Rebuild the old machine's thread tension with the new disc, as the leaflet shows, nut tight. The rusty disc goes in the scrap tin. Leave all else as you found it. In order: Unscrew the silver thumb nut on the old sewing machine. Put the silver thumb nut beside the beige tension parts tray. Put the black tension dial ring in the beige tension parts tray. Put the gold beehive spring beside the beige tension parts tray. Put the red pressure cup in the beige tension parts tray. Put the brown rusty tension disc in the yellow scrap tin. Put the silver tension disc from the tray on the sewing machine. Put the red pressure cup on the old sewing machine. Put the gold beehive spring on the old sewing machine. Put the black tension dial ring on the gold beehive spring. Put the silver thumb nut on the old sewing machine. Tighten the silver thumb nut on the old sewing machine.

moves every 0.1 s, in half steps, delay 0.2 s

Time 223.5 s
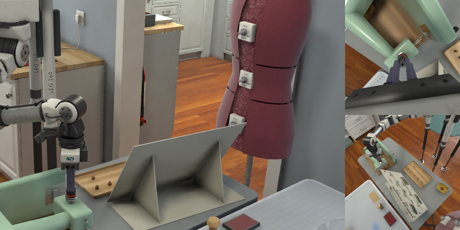C522 R439686573499600499494501600017e357649602

R500500500500582500500
R500500500500582500500
R500500500500584500500
R500500500500584500500
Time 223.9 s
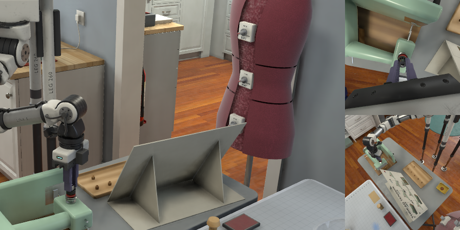C522 R439686573499600500550501587017e359654604

R500500500500582500500
R500500500500582500500
R500500500500584500500
R500500500500584500500
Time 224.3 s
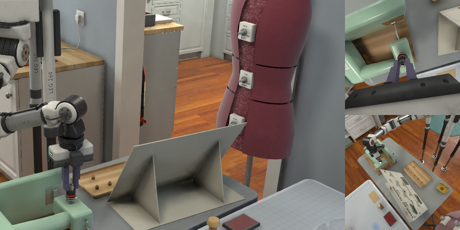C522 R439686573499600500590501543017e362659605

R500500500500582500500
R500500500500582500500
R500500500500582500500
R500500500500582500500
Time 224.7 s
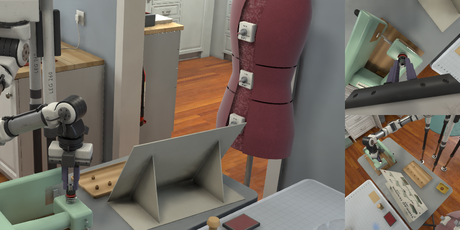C522 R439686573500600501599501485017e364662607

R500500500500584500500
R500500500500584500500
R500500500500582500500
R500500500500582500500
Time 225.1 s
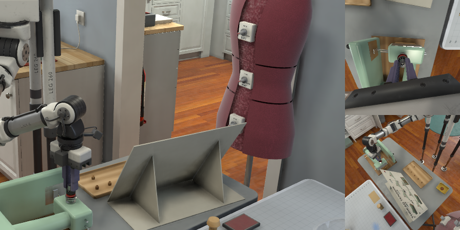C522 R439686573500600501573501431017e364663607

R500500500500584500500
R500500500500566500500
R500500500500532500500
R500500500500508500500
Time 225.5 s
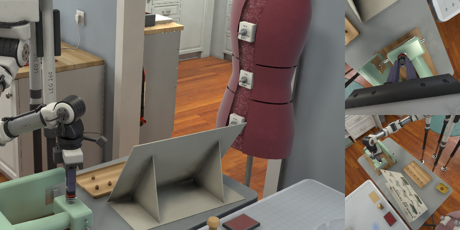C522 R439686573501600501522501403017e364664607

hold
hold
R500500500500500500511
hold
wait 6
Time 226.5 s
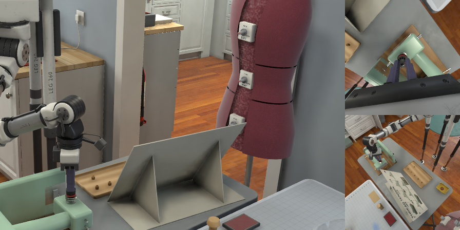C522 R439686573501600501515501401017e364664607

hold
hold
hold
R500500500500474500500
R500500500500426500500
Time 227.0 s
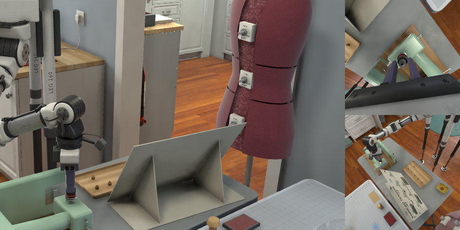C522 R439686573501600501515501401028e364664607

R500500500500390500500
R500500500500376500500
R498500501500374500500
R498500499500376500500
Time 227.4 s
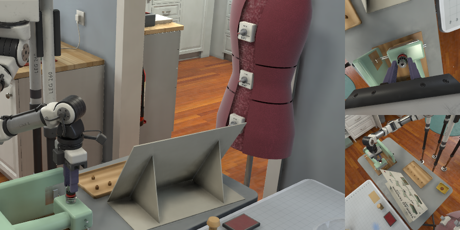C522 R439686573500600501573501432028e362660606

R499500498500376500500
R500500500500376500500
R500498500500376500500
R500500500500374500500
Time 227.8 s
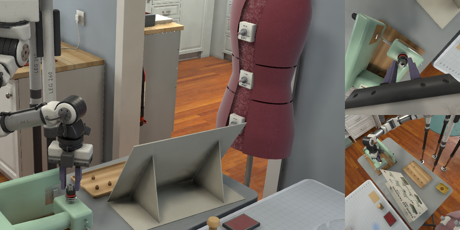C522 R439686573499600500599501515028e359655604

R500500500500374500500
R500500500501376502500
R500498500500376500500
R500500500500376500500
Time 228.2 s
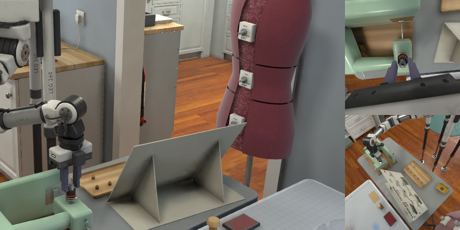C522 R439686573499600500550501587028e358651603

R500500500500402500500
R502500499500450500500
R500500500500486500500
hold
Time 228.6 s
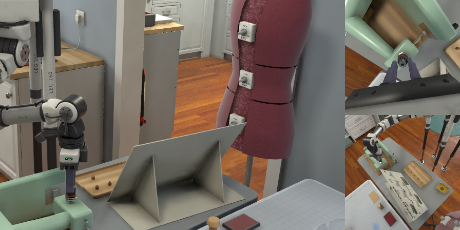C522 R439686573499600499486501599028e356648602

hold
hold
R500500500500500500497
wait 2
R500500500500500500497
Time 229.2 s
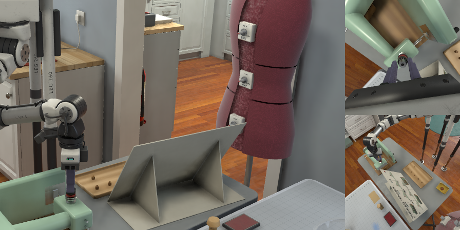C522 R439686573499600499485501599028e356648602

hold
R500500500500500500497
hold
R500500500500500500497
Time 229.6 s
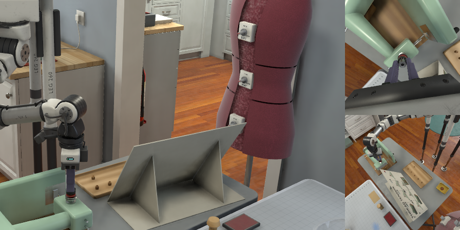C522 R439686573499600499485501599019e356648602

hold
R500500500500500500497
hold
R500500500500500500497
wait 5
R500500500500518500500
R500500500500550500500
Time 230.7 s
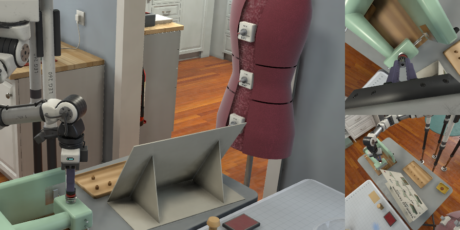C522 R439686573499600499485501599017e356648602

R500500500500574500500
R500500500500582500500
R500500500500582500500
R500500500500582500500
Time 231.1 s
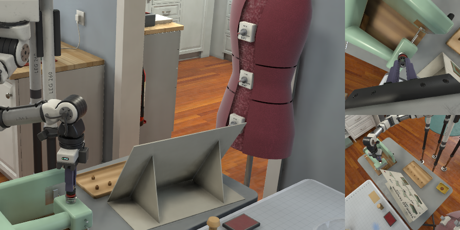C522 R439686573499600499523501597017e358652603

R500500500500584500500
R500500500500584500500
R500500500500582500500
R500500500500582500500
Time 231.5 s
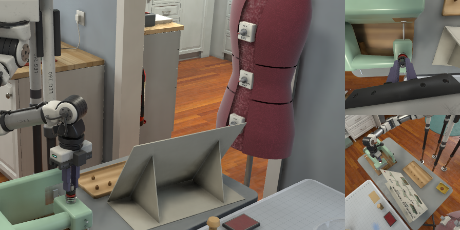C522 R439686573499600500574501567017e360656604

R502500499500582500500
R502500499500584500500
R500500500500584500500
R500500500500582500500
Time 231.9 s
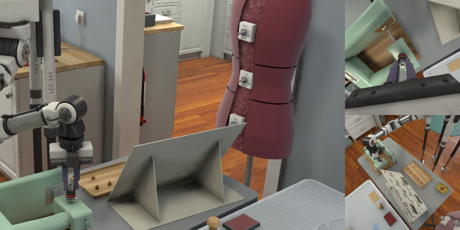C522 R439686573499600501599501515017e363662607

R500500500500582500500
R500500500500582500500
R500500500500584500500
R500500500500584500500
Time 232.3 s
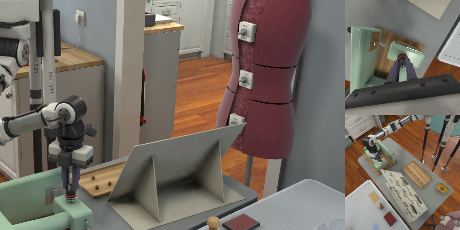C522 R439686573500600502590501456017e364663607

R500500500498582501500
R500500500498582501500
R499500498500582500500
R500500500500566500500
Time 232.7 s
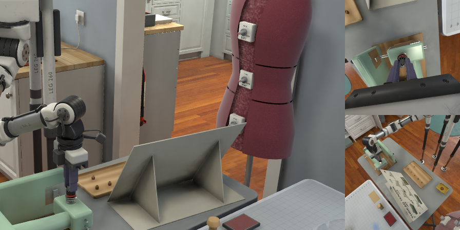C522 R439686573500600501550500413017e364663607

R500500500500534500500
hold
hold
R500500500500500500511
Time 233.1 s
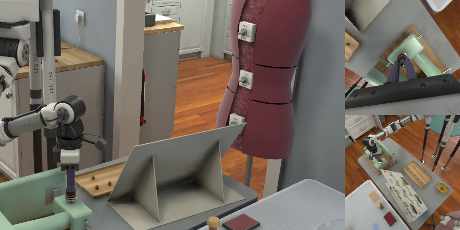C522 R439686573501600501514501401017e364664608

hold
hold
hold
hold
hold
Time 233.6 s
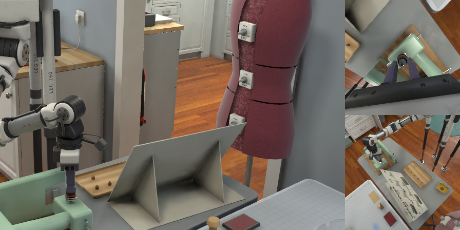C522 R439686573501600501514501401028e364664608

R500500500500474500500
R500500500500426500500
R500500500500390500500
R500500500500376500500
R498500501500374500500
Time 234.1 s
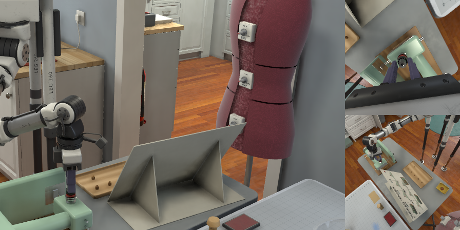C522 R439686573500600501546501411028e362661606

R498500499500376500500
R499498498500376500500
R500500500500376500500
R500500500500376500500
